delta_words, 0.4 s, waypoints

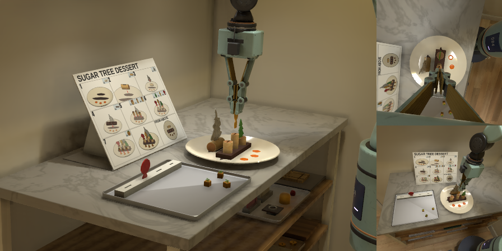R 169 448 1911, 0 100 -1, 88 0 -48, 1. Base. Camera 608, 1 26 97, 100 -4 0

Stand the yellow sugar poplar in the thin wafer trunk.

R down 8 tipaway 1 close 1 B500500500
